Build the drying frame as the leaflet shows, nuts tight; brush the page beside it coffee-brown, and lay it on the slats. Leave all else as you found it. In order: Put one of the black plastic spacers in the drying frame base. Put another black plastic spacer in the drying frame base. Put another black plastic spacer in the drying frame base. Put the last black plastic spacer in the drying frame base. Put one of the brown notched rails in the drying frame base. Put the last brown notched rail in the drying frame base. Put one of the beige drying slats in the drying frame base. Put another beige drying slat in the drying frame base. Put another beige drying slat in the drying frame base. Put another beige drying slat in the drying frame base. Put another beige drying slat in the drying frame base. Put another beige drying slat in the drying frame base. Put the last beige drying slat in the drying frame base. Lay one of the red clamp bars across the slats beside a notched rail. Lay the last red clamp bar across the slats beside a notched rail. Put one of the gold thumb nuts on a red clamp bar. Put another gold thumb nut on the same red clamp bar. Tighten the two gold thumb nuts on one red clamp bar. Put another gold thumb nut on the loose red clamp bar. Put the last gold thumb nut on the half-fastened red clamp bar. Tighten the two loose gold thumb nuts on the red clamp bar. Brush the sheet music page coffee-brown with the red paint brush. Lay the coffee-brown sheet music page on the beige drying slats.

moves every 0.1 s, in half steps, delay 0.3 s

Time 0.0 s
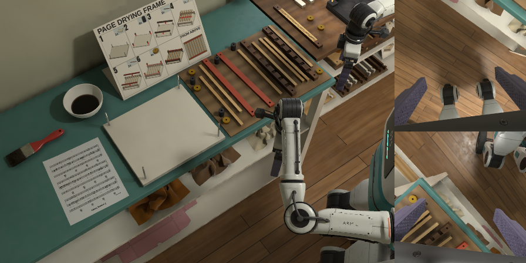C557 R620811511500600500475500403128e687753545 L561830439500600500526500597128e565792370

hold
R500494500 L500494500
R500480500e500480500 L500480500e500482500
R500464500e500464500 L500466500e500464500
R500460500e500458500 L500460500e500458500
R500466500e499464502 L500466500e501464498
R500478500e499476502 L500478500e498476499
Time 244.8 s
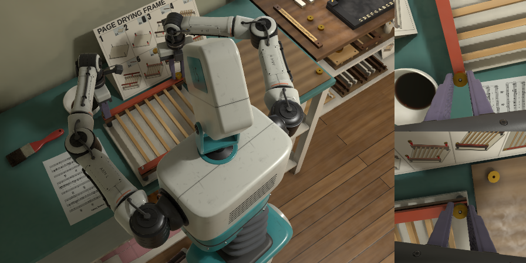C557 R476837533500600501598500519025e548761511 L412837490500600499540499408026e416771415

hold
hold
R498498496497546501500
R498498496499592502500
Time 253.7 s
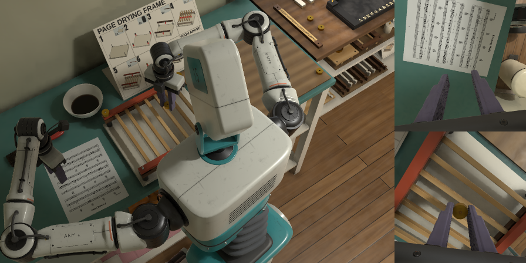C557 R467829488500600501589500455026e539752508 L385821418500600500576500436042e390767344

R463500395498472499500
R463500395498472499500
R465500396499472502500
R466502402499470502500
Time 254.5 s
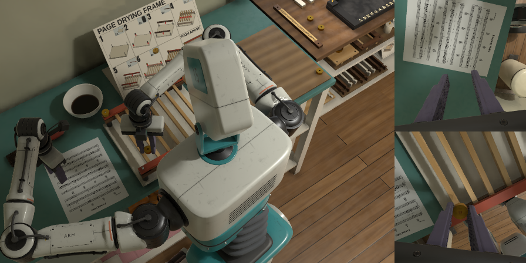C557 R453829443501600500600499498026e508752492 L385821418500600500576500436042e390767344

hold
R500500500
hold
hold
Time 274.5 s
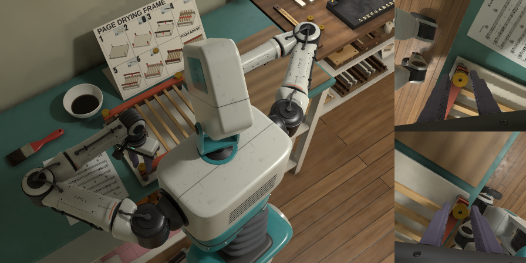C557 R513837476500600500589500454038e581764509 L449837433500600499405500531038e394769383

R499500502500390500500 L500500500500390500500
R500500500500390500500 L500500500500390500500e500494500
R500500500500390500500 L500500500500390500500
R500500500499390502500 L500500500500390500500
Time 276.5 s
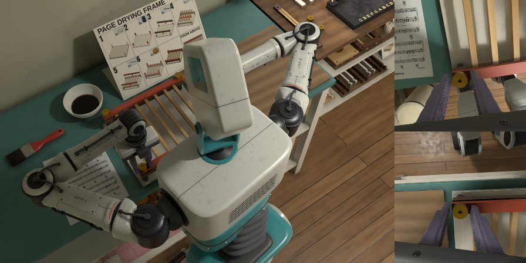C557 R513837476500600500412500452038e581765509 L449837433500600500578500562038e394770383

R500500500500390500500 L500500500500390500500e500496500
R500500500500390500500 L500500500500392500500
R500500500500414500500 L500500500500416500500
R500500500500458500500 L500500500500458500500
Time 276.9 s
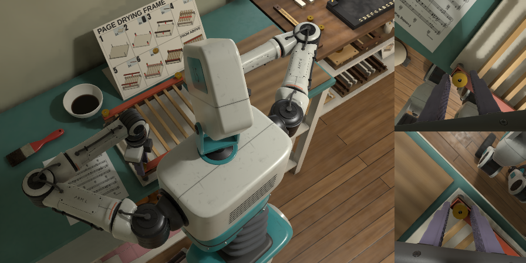C557 R513837476500600499475499403038e581765509 L449837433500600499507501600038e394770383

hold
hold
R500500500502502501477 L500500500500502500477
hold
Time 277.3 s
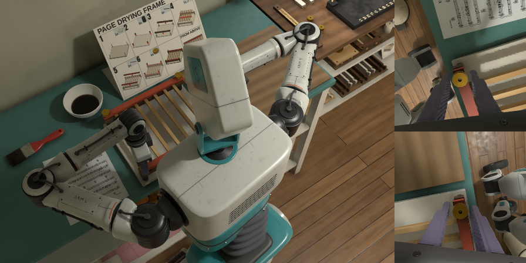C557 R513837476500600499525499403038e581764509 L449837433500600499459501591038e394770383

R502500501500500500500
hold
hold
hold
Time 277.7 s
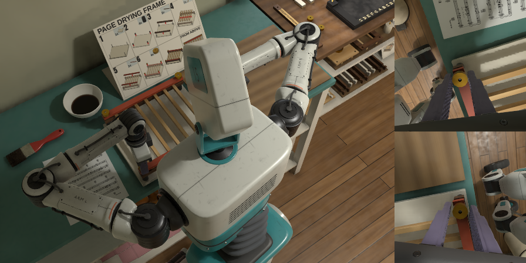C557 R513837476500600500524500403027e581764509 L449837433500600499460501591027e394770383

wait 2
R500500500498546499500 L500500500501544498500
R500500500498592499500 L500500500501590498500
R500500500500608500500 L500500500502608501500e500496500
R500500500500608500500e500496500 L499500502502610501500
R500500500498610499500 L499500502500610500500
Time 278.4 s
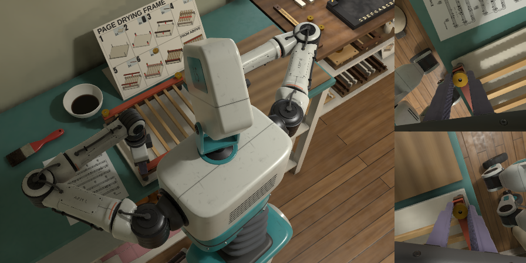C557 R513837476500600500501500400027e581765509 L449837433501600499481501598027e394770383

R500500500498610499500 L499500502500610500500
R500500500500610500500e500496500 L501500503500610500500
R500500500500610500500 L501500503500610500500
R500500500500610500500 L501500503500610500500
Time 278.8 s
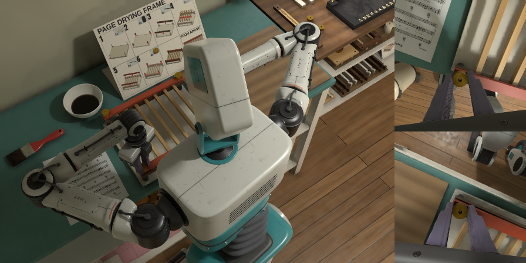C557 R513837476500600500428500431027e581765509 L449837433500600500559500581027e394770382

R500500500500610500500 L501500503501610498500e502496501
R500500500500608500500 L501500503501610498500
R500500500500608500500e500496500 L501500503501610498500
R500500500500610500500 L501500503501610498500
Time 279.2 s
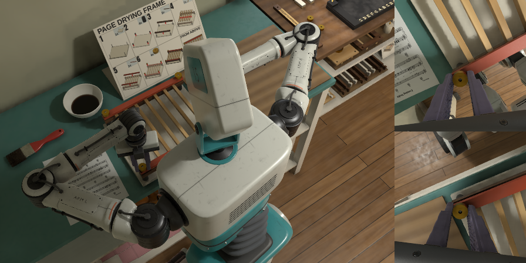C557 R513837476500600500400500506027e581765509 L449837433500600499599500511027e394770383

R500500500500610500500 L501500503501610498500
R500500500500610500500 L502500501500610500500e498496499
R500500500500610500500 L502500501500608500500
R500500500500610500500 L502500501500610500500
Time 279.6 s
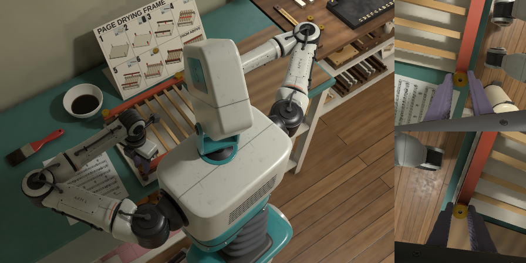C557 R513837476500600500437500577027e581764509 L449837433500600499575500434027e394770382

R500500500500610500500e500498500 L502500501501610498500
R500500500500610500500 L502500501501610498500
R500500500500610500500 L502500501500610500500e498498499
R499500502500610500500 L502500501500610500500
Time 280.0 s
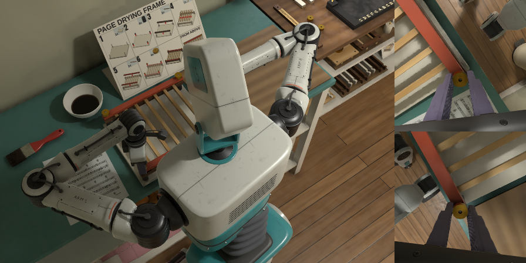C557 R513837476500600500514500599027e581765509 L449837433500600500503500400027e394770383

R499500502500610500500e500494500 L502500501500610500500
R499500502500608500500 L502498501500610500500
R499498502500608500500 L502498501500610500500e498494499
R500498500500610500500 L502498501500610500500
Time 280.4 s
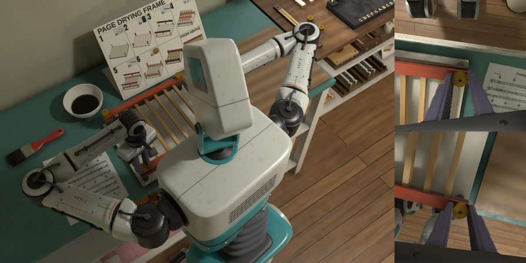C557 R513837476500600500582500557027e581765509 L449837433500600500429500430027e394770383

R499498502500610500500 L502498501500610500500
R500498500500610500500 L500498500500610500500
R500498500500602500514e498494499 L500498500500602500514
R500498500501564498511 L500498500500564500511
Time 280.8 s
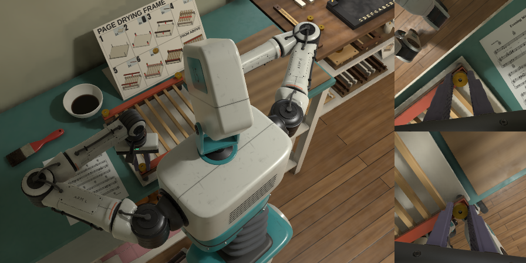C557 R513837476500600499598500479027e581764509 L449837433500600500400500505027e394769383

hold
R502500501500504500500
R502502501500492500500 L500500500498492499500
R500500500500454500500 L500500500498454499500
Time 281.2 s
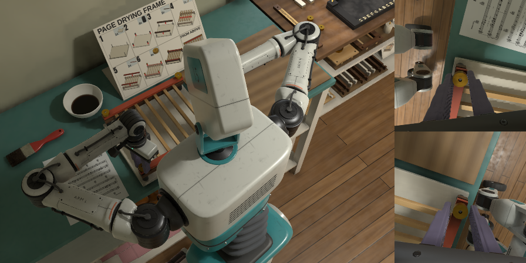C557 R513837476500600500569500428041e581764509 L449837433500600500420500560033e394770383

R498500499500412500500 L500500500500414500500e498494499
R501500498500394500500 L500500500500394500500
R503500499500392500500 L500500500500390500500
R500500500500390500500e500498500 L500502500500390500500
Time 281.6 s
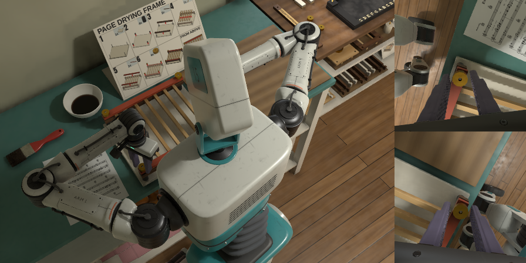C557 R513837476500600500584500445038e581764509 L449836434500600500408500540038e394770383

R499500502500390500500 L500500500500390500500
R500500500500390500500 L500500500500390500500
R500500500500390500500 L500500500499390502500e499494502
R500500500499390502500 L500500500499390502500
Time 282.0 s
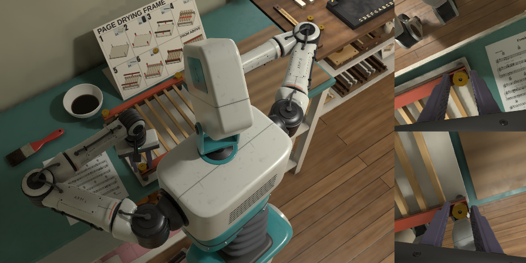C557 R513837476500600500597500524038e581764509 L449837434500600500408500460038e394770382

R500500500499390502500e504496498 L500500500500392500500
R500500500500392500500 L500500500500392500500
R500500500500390500500 L500500500500390500500
R500500500500390500500 L500500500500390500500
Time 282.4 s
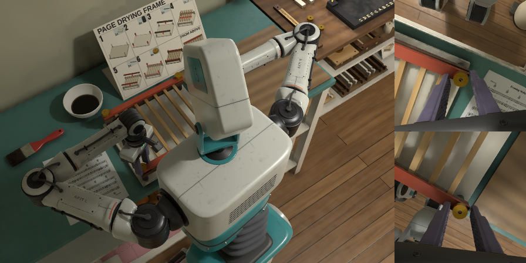C557 R513837476500600500548500588038e581765509 L449837434500600500467500406038e394769383

R500500500500390500500e502496501 L500500500500390500500
R500500500500390500500 L500500500500390500500
R500500500500392500500 L501500498500390500500e502492504
R500500500500392500500 L501500498500392500500
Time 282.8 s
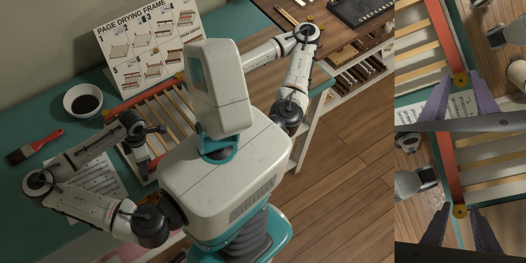C557 R513837476500600500468500595038e581765509 L449836434500600500547500412038e394770382

R500500500500390500500e500494500 L500500500500392500500
R500500500500390500500 L500500500498390499500
R500500500500390500500 L500500500498390499500
R500500500500390500500 L500500500500390500500
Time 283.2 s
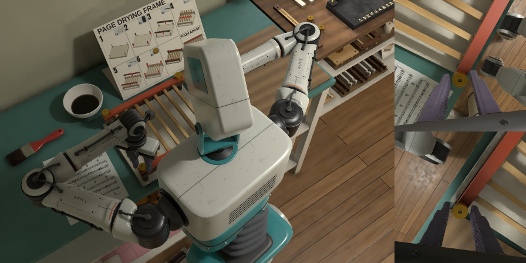C557 R513837476500600500409500541038e581765509 L449837433500600500597500474038e394769382

R500500500500390500500 L500500500500390500500e500494500
R500500500500390500500 L500500500500390500500
R500500500500392500500 L500500500500390500500
R500500500500392500500e500494500 L500500500500390500500
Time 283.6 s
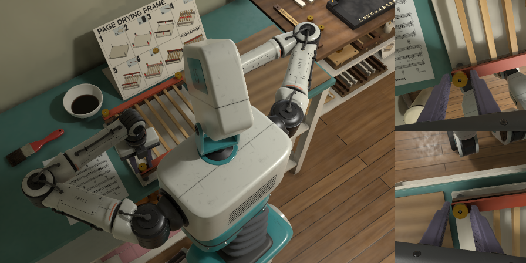C557 R513837476500600500408500460038e581765509 L449837433500600500584500554038e394770382

R500500500500390500500 L500500500500392500500
R500500500500390500500 L500500500500392500500
R500500500500398500500 L500500500500398500500
R500500500500436500500 L500500500500436500500
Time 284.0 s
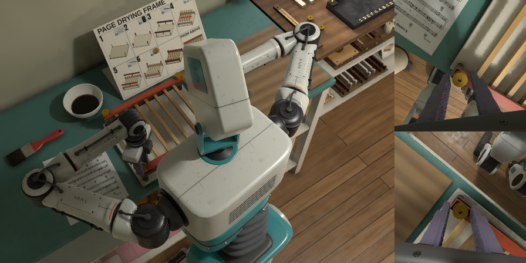C557 R513837476500600500466500406038e581765509 L449837433500600500517500598038e394770383

L500500500500476500500
hold
R500500500500500500477 L500500500500500500477
hold
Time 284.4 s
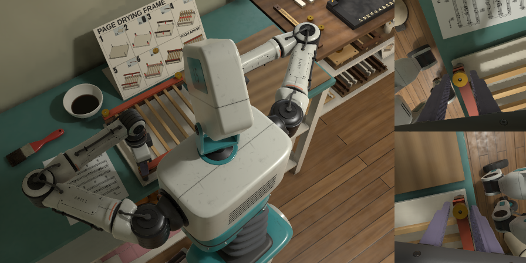C557 R513837476500600499525499403038e581765509 L449837433500600500460500591038e394771383

hold
hold
hold
hold
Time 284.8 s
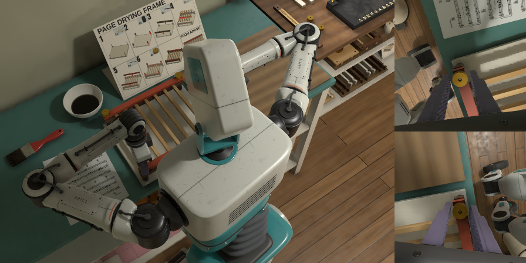C557 R513837476500600499525499403027e581765509 L449837433500600500459500591038e394771383

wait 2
R500500500500546500500 L500500500500546500500e500492500
R500500500500592500500 L500500500500592500500
R500500500500608500500e498496499 L500500500500610500500
R500500500500610500500 L499500502500610500500
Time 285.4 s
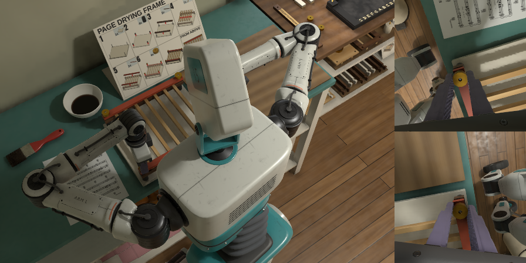C557 R513837476500600499525499403027e581765509 L449837433500600500459500591025e394771383

R500500500501610498500 L499500502500610500500
R500500500501610498500e496498502 L499500502500610500500
R500500500500610500500 L499500502500610500500
R500500500500610500500 L501500503500610500500
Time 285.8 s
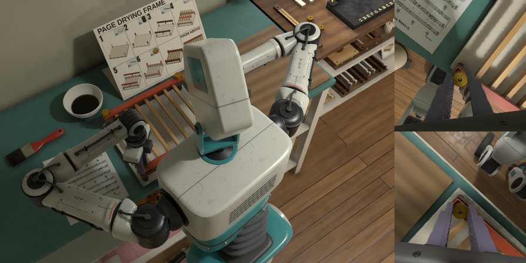C557 R513837476500600500452499412027e581765509 L449837433500600500532500595025e394770383

R500498500500610500500e500494500 L501500503500610500500
R500498500500610500500 L501500503500610500500
R500498500500610500500 L501500503500610500500
R500498500500610500500 L501500503500610500500e502494504
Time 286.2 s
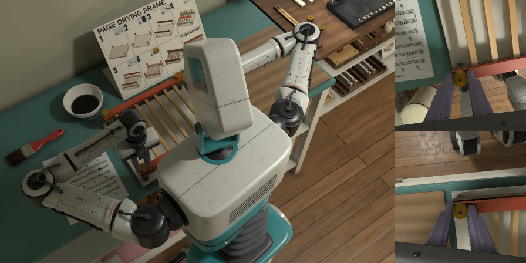C557 R513837476500600500403500475027e581765509 L449837433500600500592500540025e394770382

R500498500500610500500 L501500503500610500500
R500498500500610500500e500498500 L501500503500610500500
R500498500500610500500 L501500503500610500500
R500498500500610500500 L502500501500610500500
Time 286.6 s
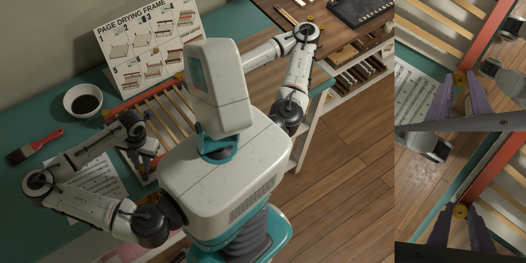C557 R513837476500600500416500555027e581765509 L449837433500600500592500460025e394770382

R500498500500610500500e500494500 L502500501500610500500
R500498500500610500500 L502500501498610499500
R500498500500610500500 L502500501498610499500
R500498500500610500500 L502498501500610500500e498496499
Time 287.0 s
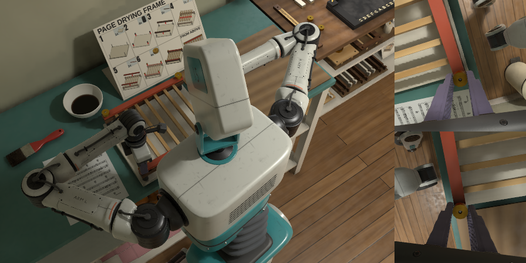C557 R513837476500600500484500599027e581765509 L449837433500600500533500405025e394770382

R500498500500610500500e498496499 L502498501501610498500
R500498500500610500500 L502498501498610499500
R500498500500610500500 L502498501500610500500
R500498500500602500500 L502498501500602500500e500494500
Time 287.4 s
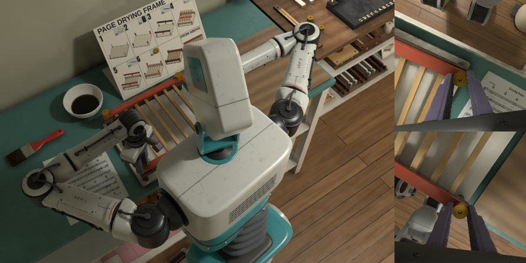C557 R513837476500600500561500579027e581765509 L449837433500600500453500412025e394770383

R500498500500564500500 L502498501500564500500
L502498501501524498500
hold
R500498500500500500500
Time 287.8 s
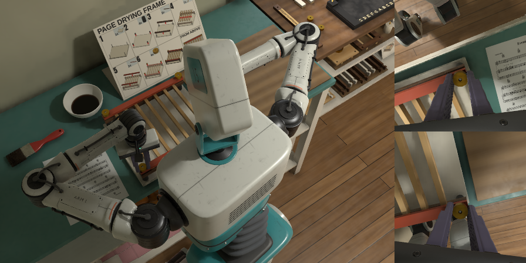C557 R513837476500600500599500511027e581765509 L449837433500600500404500473025e394770383

R500498500500508500500 L500498500500506500500
R500498500500546500500 L500498500500544500500
R500498500500578500500 L500498500500578500500
R500498500500560500500 L500498500500560500500
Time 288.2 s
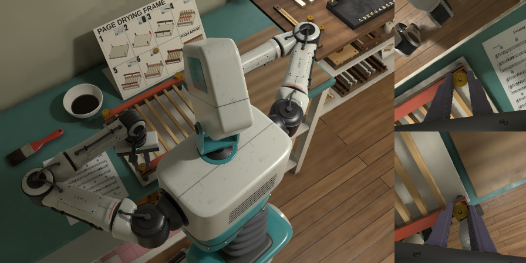C557 R513837476500600500600500501027e581764509 L449837433500600500401500484025e394769383

hold
L500498500500504500500
hold
hold
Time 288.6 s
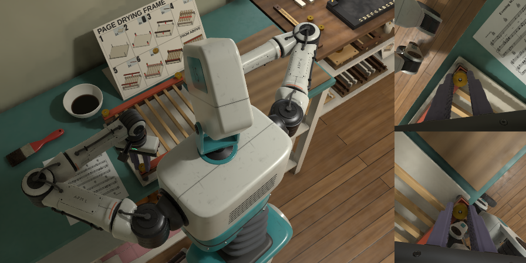C557 R513837476500600500592500462027e581765509 L449837433500600500403500522025e394770383

hold
hold
R500496500
L500496500
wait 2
R500496500500544500500e498488499 L500496500500544500500
R500496500500582500515 L500496500500580500515
R500496500500560500511 L500496500500560500513
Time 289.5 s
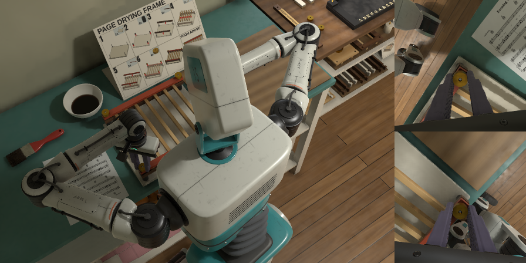C557 R513837476500600500592500461027e581765509 L449837433500600500403500524025e394770383

R500496500500522500500 L500498500500522500500
hold
L500496500
hold
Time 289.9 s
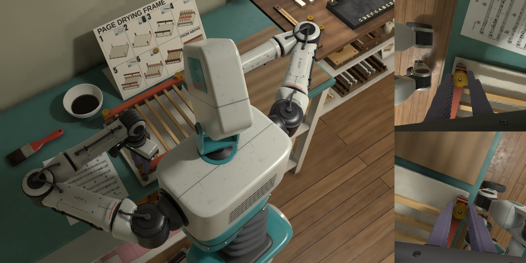C557 R513837476500600500571500429031e581764509 L449837433500600500419500559025e394770383

R500500500500492500500 L500500500500492500500
R500500500500454500500 L501502498500454500500e498494499
R500500500500412500500 L501500498500414500500
R500500500500394500500 L500500500500394500500
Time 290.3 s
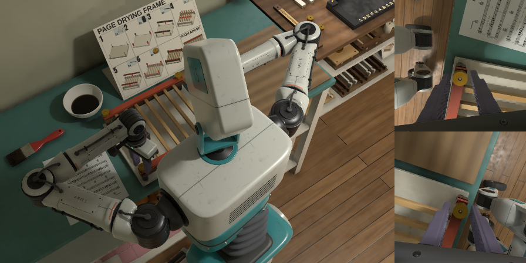C557 R513837476500600500569500428038e581764509 L449836434500600500420500560038e394770383

R500500500500392500500 L500500500500390500500
R500500500500390500500e500496500 L500500500500390500500
R500500500500390500500 L500500500500390500500e498496499
R500500500500390500500 L500500500500390500500
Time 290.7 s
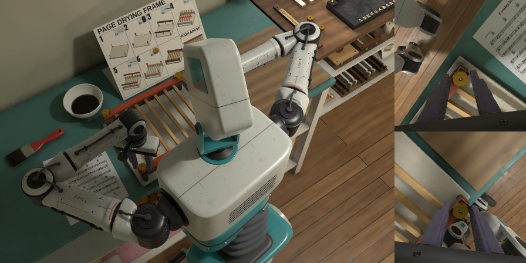C557 R513837476500600500597500474038e581764509 L449836433500600500401500510038e394769383

R500500500500390500500 L500500500500390500500
R500500500500390500500 L500500500500392500500
R500500500499390502500 L500500500500392500500
R500500500499392502500e504496498 L500500500500390500500e501494498
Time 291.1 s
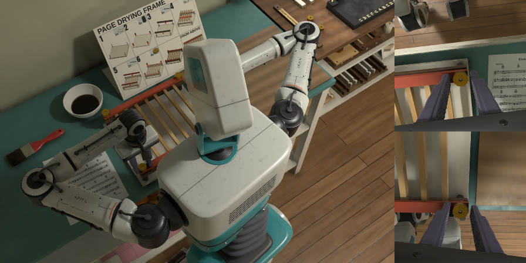C557 R513837476500600500585500553038e581764509 L449836433500600500425500434038e394769383

R500500500500392500500 L500500500500390500500
R500500500500390500500 L500500500500390500500
R500500500500390500500 L500500500500390500500
R500500500500390500500e502500501 L500500500500390500500
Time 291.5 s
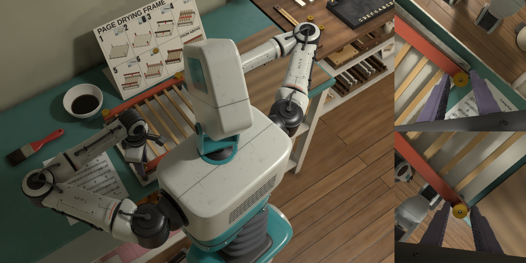C557 R513837476500600499518501598038e581764509 L449836433500600500498500400038e394769382

R501500498500390500500 L500500500500390500500
R500500500500390500500 L500500500500392500500e502494504
R500500500500390500500 L500500500498392499500
R500500500500392500500e500496500 L500500500498390499500
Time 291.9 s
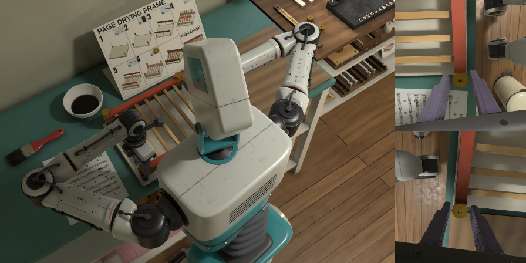C557 R513837476500600500440500580038e581765509 L449836433500600500572500431038e394770382

R500500500500392500500 L500500500500390500500
R500498500500390500500 L500500500500390500500
R502500501500390500500 L500500500500390500500
R500500500500390500500e500496500 L500500500500390500500e499496502
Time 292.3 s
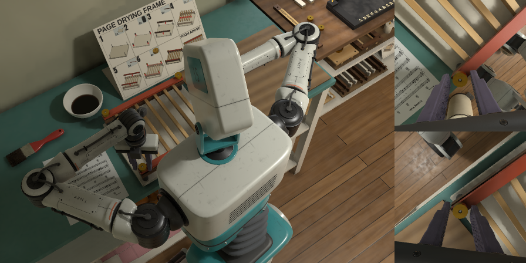C557 R513837476500600500401500510038e581765509 L449836433500600500600500506038e394769382

R500500500500390500500 L500500500500392500500
R500500500500390500500 L500500500500392500500
R500500500500392500500 L500500500500390500500
R500500500500392500500e496494499 L500500500500390500500e497496501
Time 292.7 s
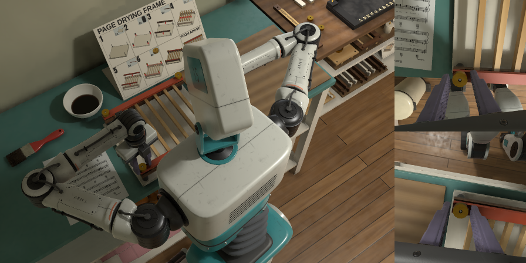C557 R513837476500600500425500434038e581765509 L449836433500600500563500577038e394770382

R500500500500398500500 L500500500500398500500
R500500500500436500500 L500498500500436500500
R500500500500476500500
L500500500500496500500
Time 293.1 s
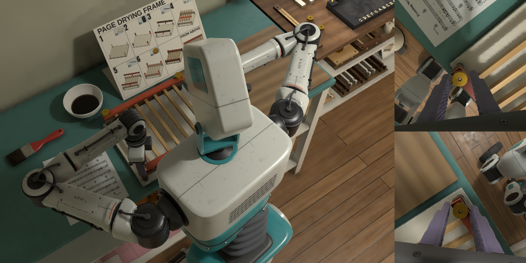C557 R513837476500600499497499400038e581764509 L449836433500600500486500599038e394770383

R500500500500500500477 L500500500500500500477
hold
hold
hold
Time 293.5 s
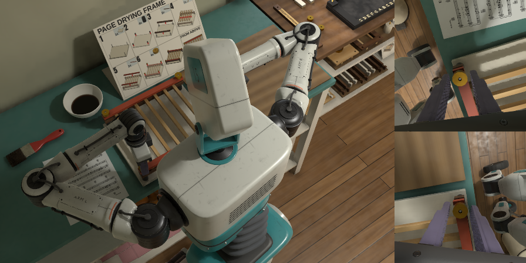C557 R513837476500600499526499404038e581764509 L449836433500600500459500591038e394769383

hold
hold
R500500500500508500500 L500500500500508500500
R500500500500548500500 L500500500500546500500
